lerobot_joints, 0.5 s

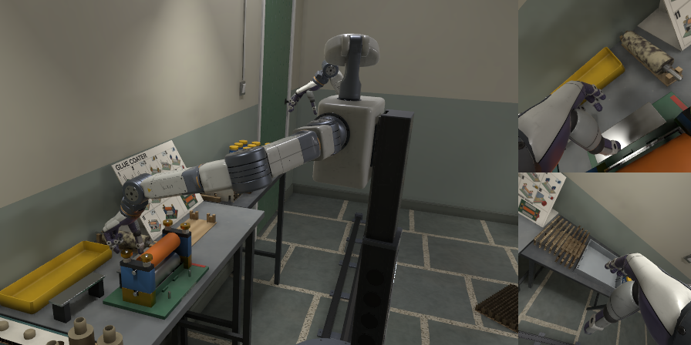R joints 2 70 52 130 87 -112 26, 340 -422 395, 0 0 -100, 100 0 0, 96, tips 15 -12 123, 21 106 124, 4 106 125, -13 107 122, -28 104 102. L joints 78 79 -96 80 93 -42 2, 536 542 105, -13 -7 -99, -99 -2 13, 72, tips 13 -1 124, 21 -97 125, 4 -78 125, -10 -40 66, -21 -39 59. Torso joints 779. Base. Camera -241 1412 701, 37 -88 -30, -91 -40 4
{"right_j1.pos": 2.3, "right_j2.pos": 70.4, "right_j3.pos": 51.6, "right_j4.pos": 130.3, "right_j5.pos": 87.1, "right_j6.pos": -111.8, "right_j7.pos": 26.1, "right_grip.pos": 100, "right_thumb_x.pos": 15.0, "right_thumb_y.pos": -12.0, "right_thumb_z.pos": 123.1, "right_index_x.pos": 21.1, "right_index_y.pos": 105.7, "right_index_z.pos": 124.2, "right_middle_x.pos": 4.0, "right_middle_y.pos": 106.2, "right_middle_z.pos": 125.3, "right_ring_x.pos": -12.5, "right_ring_y.pos": 106.7, "right_ring_z.pos": 121.6, "right_little_x.pos": -28.1, "right_little_y.pos": 104.4, "right_little_z.pos": 102.2, "left_j1.pos": 77.7, "left_j2.pos": 79.0, "left_j3.pos": -95.8, "left_j4.pos": 80.2, "left_j5.pos": 93.5, "left_j6.pos": -42.5, "left_j7.pos": 2.1, "left_grip.pos": 75, "left_thumb_x.pos": 12.7, "left_thumb_y.pos": -0.7, "left_thumb_z.pos": 124.1, "left_index_x.pos": 21.0, "left_index_y.pos": -97.1, "left_index_z.pos": 125.4, "left_middle_x.pos": 4.1, "left_middle_y.pos": -77.6, "left_middle_z.pos": 125.0, "left_ring_x.pos": -9.7, "left_ring_y.pos": -40.2, "left_ring_z.pos": 65.9, "left_little_x.pos": -21.4, "left_little_y.pos": -38.9, "left_little_z.pos": 59.2, "t1.pos": 778.7, "forward.pos": 0.0, "left.pos": 0.0, "turn_left.pos": 0.0}

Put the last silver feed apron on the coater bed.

{"right_j1.pos": 2.3, "right_j2.pos": 70.4, "right_j3.pos": 51.6, "right_j4.pos": 130.3, "right_j5.pos": 87.1, "right_j6.pos": -111.8, "right_j7.pos": 26.1, "right_grip.pos": 100, "right_thumb_x.pos": 14.9, "right_thumb_y.pos": -11.9, "right_thumb_z.pos": 123.1, "right_index_x.pos": 21.1, "right_index_y.pos": 105.6, "right_index_z.pos": 124.3, "right_middle_x.pos": 3.9, "right_middle_y.pos": 106.2, "right_middle_z.pos": 125.3, "right_ring_x.pos": -12.6, "right_ring_y.pos": 106.7, "right_ring_z.pos": 121.6, "right_little_x.pos": -28.2, "right_little_y.pos": 104.3, "right_little_z.pos": 102.2, "left_j1.pos": 78.4, "left_j2.pos": 78.6, "left_j3.pos": -94.9, "left_j4.pos": 78.8, "left_j5.pos": 94.3, "left_j6.pos": -44.2, "left_j7.pos": 0.7, "left_grip.pos": 74, "left_thumb_x.pos": 12.5, "left_thumb_y.pos": -0.2, "left_thumb_z.pos": 124.2, "left_index_x.pos": 21.1, "left_index_y.pos": -96.9, "left_index_z.pos": 125.1, "left_middle_x.pos": 4.1, "left_middle_y.pos": -77.6, "left_middle_z.pos": 125.1, "left_ring_x.pos": -9.7, "left_ring_y.pos": -40.3, "left_ring_z.pos": 65.5, "left_little_x.pos": -21.4, "left_little_y.pos": -39.1, "left_little_z.pos": 59.1, "t1.pos": 778.7, "forward.pos": 0.0, "left.pos": 0.0, "turn_left.pos": 0.0}
